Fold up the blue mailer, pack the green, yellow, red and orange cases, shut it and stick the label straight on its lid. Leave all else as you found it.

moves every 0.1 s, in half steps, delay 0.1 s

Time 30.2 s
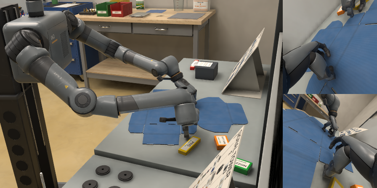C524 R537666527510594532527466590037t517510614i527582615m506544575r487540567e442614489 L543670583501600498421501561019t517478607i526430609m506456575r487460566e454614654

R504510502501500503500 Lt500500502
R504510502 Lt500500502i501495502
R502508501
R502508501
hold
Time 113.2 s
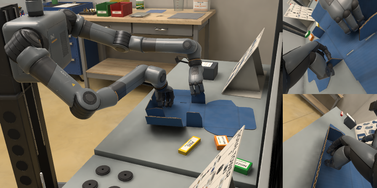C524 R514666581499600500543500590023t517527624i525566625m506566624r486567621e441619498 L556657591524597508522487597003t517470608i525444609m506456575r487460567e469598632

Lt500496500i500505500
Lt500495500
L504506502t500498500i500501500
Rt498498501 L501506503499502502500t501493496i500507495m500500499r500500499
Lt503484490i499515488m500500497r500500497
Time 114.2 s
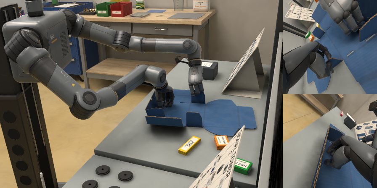C524 R514666581499600500543500590022t517528624i525567625m506566624r486567621e441619498 L556657590524597506522488597000t517464607i524449609m506456570r487460562e469599632

Ri500500499
R500536491i500501500 Lm500500497r500499497
Rt498497501i500501500 L504506506
Ri500499500 L500508504
L493508505i498523480m500500497r500499498
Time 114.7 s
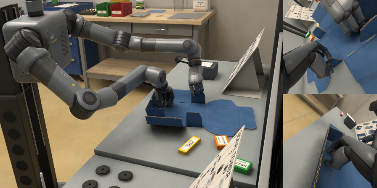C524 R514666581499600500543500590023t517527623i525567624m506566624r486567621e441619498 L556657590524597507522488597000t517464607i524449610m506456566r487459558e469599632

L480506510
L472506513
L471510515503500504500
Ri500499501 L472512513t505479487i498524477m500499500r500499500
L475514510502502505500
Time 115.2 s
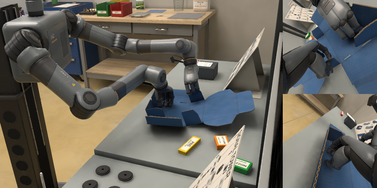C524 R514666581499600500543501590023t517527623i525567624m506566624r486567621e441619498 L550656591524597507520488597000t516463607i524448611m506456563r486458556e465604639

L478516509502502505500
Rt498498501 L478518509
L479522507504500506500
L480524508
Ri500501500 L480528508
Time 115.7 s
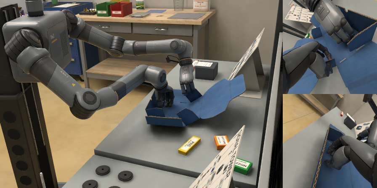C524 R514666581499600500543500590023t517527624i525566625m506566624r486567621e441619498 L545657593523597507519488598000t514464607i524449611m506455561r486457556e461609645

Rt498498501 L480532508
Ri500501500 L479534507503502508500t507477486i498522479
L479536507
L480538508503500508500
hold
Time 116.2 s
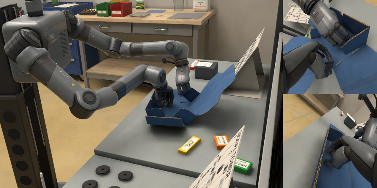C524 R514666581499600499543501590022t517528624i525567625m506566624r486567621e441619498 L541658594523597507518489598000t512465607i524450610m506455559r486457556e458611648

Rt499497500
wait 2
Rt499497500
Rt499497501
R502528492t499492501i501505500m500505500r500505500 L499528502
R502512492t499485501i501513500m500511500r499510500 L499522502
R501492485t500476500i502520499m500515500r499512500 L500516500
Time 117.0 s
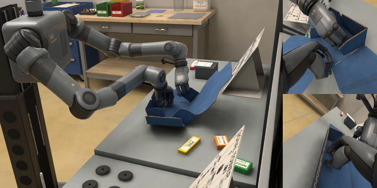C524 R514666581500600500543500590023t516527623i525567625m506567624r486568621e441619498 L540659594524597507518489598000t511465607i524450610m506455559r486457556e457612649

R498468468t500469499i503526499m500517500r499514500
R493448454i502520499m500517500r499516500 L496520500504500506500
R489438446t501487499i501514500m500518500r498518500 L487526500507492503500
R488430443t501490499i501508501m500518500r498519499 L479532498510486503500e486512511
R490424446t501490498i501510499m500516499r498517499 L476538499512484503500e484512510
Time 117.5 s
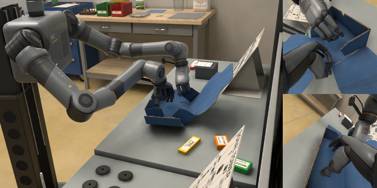C524 R512656572499600499543501590083t516495623i528597624m506593625r483591622e439618490 L540659594522597509515487598000t511465607i524451609m506455559r486457556e457612650

R491430449 L477544502512484503500e484516506
R492454447504504500500t500497499 L477548502513482506500
R492474438508506497500 L479552501512482508500
R490478420511510496500 L484554501510482507500t512475483i499518483
R487474403513512495500 L489550499509484509500
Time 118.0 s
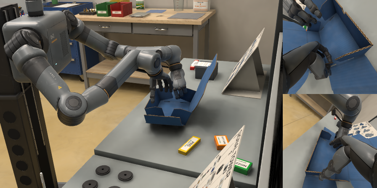C524 R508640556501600503545497589096t517486621i529607623m506608624r482608621e433614477 L536662593523595521498478598000t510467609i524453608m506455562r486457553e452616652

R486472396513510495500 L496550500507490512500
R488474396514510494500 L504540500505496513500
R485480397514512494500 L508528502503498512500i499517486
R483492396514512494500 L504530500504498511500
R486506396513512495500 L504534500505500509500
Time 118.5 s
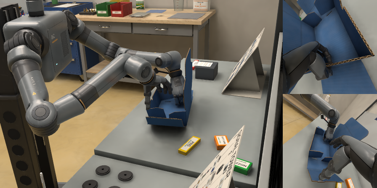C524 R504633529509598516554482582096t517486621i529607623m506608624r482608621e412613461 L535669593516594529492472596000t513469608i524454605m506455563r486456556e453616649

R490520393513512495500 L504536500505500509500
R490530393513512495500
R491536395513510495500
R489544399513510495500 L504534502t508472484i499515489
R491556413510508498500
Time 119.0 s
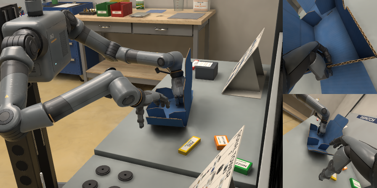C524 R498636501518595527561468573096t517486621i529607623m506608624r482608621e391613456 L535670592513594530492471595000t513469608i524455604m506455563r486457556e455615647

R496570440504504500500
R501574465
R505562485
R508544497
R509524500
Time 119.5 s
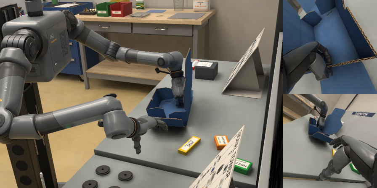C524 R495652486521593531563463568096t517486621i529607623m506608624r482608621e385617459 L535670592513595530492471595000t513469608i524455604m506455563r486457556e455616647

hold
hold
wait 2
R509506500
R512506499
hold
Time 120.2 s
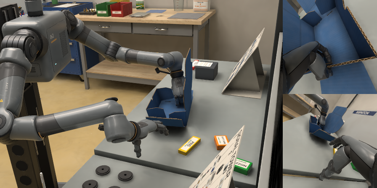C524 R495655486521593531563463569096t517486621i529607623m506608624r482608621e385618460 L535670592513595530492471595000t513469608i524455604m506455563r486457556e455616647

hold
hold
Re499486488
Re500460469
Re503440457
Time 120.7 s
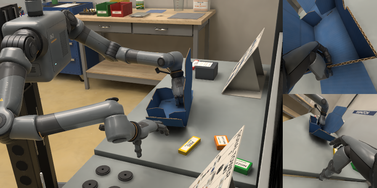C524 R496655486521593531563463569096t517486621i529607623m506608624r482608621e385617459 L535670592513595530492471595000t513469608i524455604m506455563r486457556e455616647

Re507434459
R507506499e511434463
Re513436469
Re517440475
Re519442480
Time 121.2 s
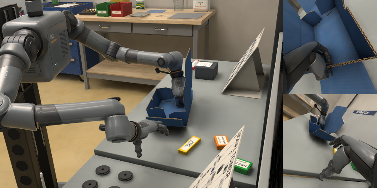C524 R496655486521593531563463569096t517486621i529607623m506608624r482608621e388599448 L535670592513595530492471595000t513469608i524455604m506455563r486457556e455616647

Re521446484
R509506504e517456488
R517510528502500501500 L505534503504502506500
R528512558504502502500 L505534503505502509500
R530506585506510501500 L505534503506502512500
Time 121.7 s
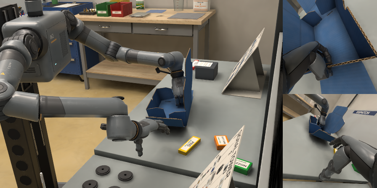C524 R497656490521593531563463568096t517486621i529607623m506608624r482608621e393588445 L535670592512595530492471595000t513469608i524455604m506455563r486457556e455615646

R527494600510518498500 L504534502506502512500
R517492575508518497500e522468495 L504534502505502509500
R509494542505514498500 L503532504505502507500
R508500524504512500500e501492498
R509502522506510501500e479540506 L503534504505502507500
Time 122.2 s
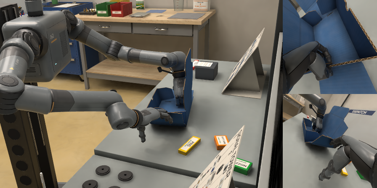C524 R501654509527590534571458557096t517486621i529607623m506608624r482608621e399584445 L535670592507595531494469595000t514470608i524456603m506455563r486457556e457614644

R507498528507510499500e468562511
R507498528505512498500e465568517
R509498527504514500500 L503532504504502506500
R510496538507520499500 L503532504505502509500
R511494550509530500500 L503534504505502509500
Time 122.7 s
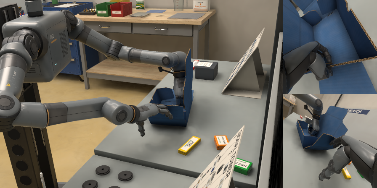C524 R501652516531588535577455546096t517486621i529607623m506608624r482608621e392599448 L535670592504595532495468595000t514470608i524456603m506455563r486457556e458613643

R511494556509538500500e450646618 L503532504505502507500
R512494566506542501500e463628640
R513498573504544502500e473614667
R512502577502548501500i500501500e476594693
R508508580499550502500e476562706
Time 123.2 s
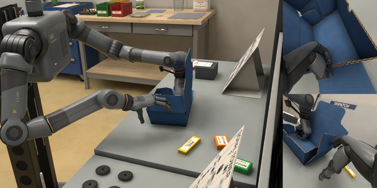C524 R503649533543586528587453510096t517486621i529607623m506608624r482608621e380635482 L535670592502594533495467594000t514470609i524456603m506455563r486457556e459612642

R507512577496550505500e483528696
R509514569493548505500e500504647
R511512556490540506500e517498584
R510510543490532506500e530500539
R517508528492522507500e539502510
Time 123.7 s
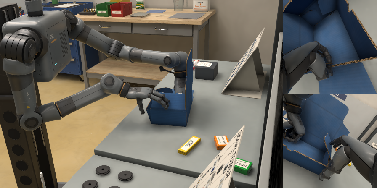C524 R503650548547588503585455473096t517486621i529609622m506608624r482608621e378643524 L535670592502594533495467594000t514470609i524456603m506455563r486457556e459612641

R530506517493510505500i500498500e549504486
R537506507e548504474
R536510500e540504477
R530510499498498504500e532502480
R524510501e525500481
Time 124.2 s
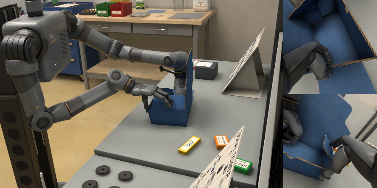C524 R509650549546589496583456467096t517485621i529604624m506608624r482608621e390644521 L535670592502594533495467594000t514470609i524456603m506455563r486457556e459612641

R518510500i500503498e517500484
R513510502i500504498
Ri500504497
Ri501505497
Ri500504497
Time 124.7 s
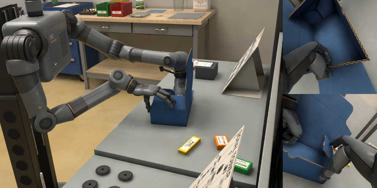C524 R511651549546589496584456467096t517485621i529607623m506608624r482608621e392644519 L535670592502594533495467594000t514470609i524456603m506455563r486457556e459612641

hold
Rt500503501i500502498m500499500r500498500
Rt500510503i500497501m500497500r500497500
R511506505504498502500t500518504i500492503m500495501e505500494
R512504512511494505500t501526504i499486505m500493501e518500482
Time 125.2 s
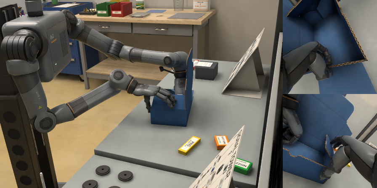C524 R511651549545589496584456468096t516489622i530611620m506607624r482605621e393644519 L535670592502594533495467594000t514470609i524456603m506455563r486457556e459612641

R513502520514490509500t501520503i499489504m500495501e525498472
R513504524513486511500t502518504i499488505m500493501r500497500e529496467
R515508525513484511500t503512502i499490504m500491500r501492500e532494462
R517512524510482512500t503504501i500496502m500493500r501490500e535492459
R518516522507482512500t503503500e537490460
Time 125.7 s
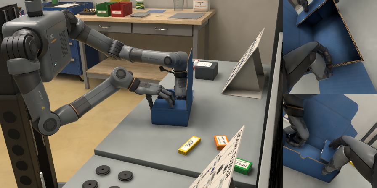C524 R511650555539592511590465473081t514500625i528596626m506600624r483599621e398643512 L535670592502594533495467594000t514470609i524456603m506455563r486457556e460612641

R515520519505482513500t503502500m500497501e538488458
R514524513502482514500t502501500i500502499e534488463
R514526509499484515500t501500500i500502499m500501500e527490477
R511524505498486519500t501499500
R510524503495486520500i500502500
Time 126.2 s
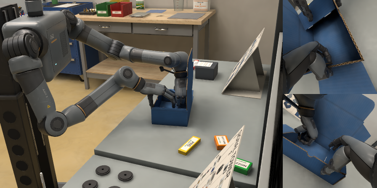C524 R513653559527595516596475487082t516499624i528599625m506596625r483597620e407640503 L535670592502594533495467594000t514470609i524456603m506455563r486457556e459612641

R507522499493486519500t500499500
R505518498493488519500
R500514496492488516500t500496499i501505498m500506500r500501501 Lt508471483i499514491
R491512496494484513500t500499500i500500499m500501500r500498501
R485508495496482509500t500490497i501506498m500510499r499512500
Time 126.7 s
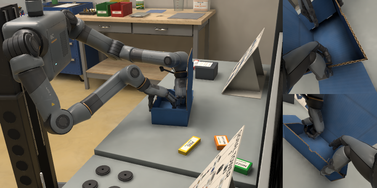C524 R511657559510599512599489501088t517496624i529601625m506600625r483598621e413638501 L535670592502594533495467594000t514470609i524456603m506455563r486457556e459612641

R480504495497480507500t500495499i500502499m500503499r500504500
R485504495497482505500t500492497i501508497m500507499r499509499
R513506500500506500500t500495499r499506499 L506506501500500500500
hold
R512504503
